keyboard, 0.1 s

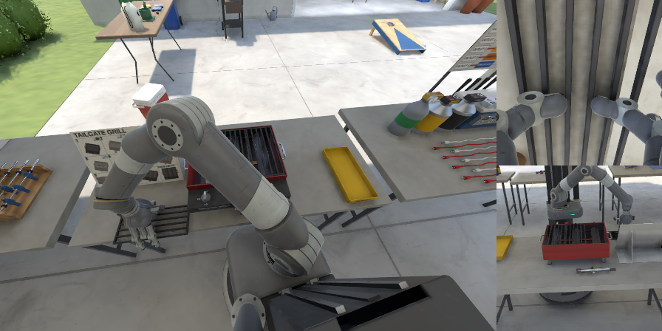R -425 759 217, 0 100 0, 13 0 -99, 25, tips 0 -25 160, 30 95 176, 0 23 162, -30 96 176. Base. Head -15 55. Camera 774, 0 82 57, 100 0 0

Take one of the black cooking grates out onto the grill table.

> r4 s1 z6 thumb 0 -3 -1 index 0 10 -5 middle 0 1 -1 ring 0 9 -5
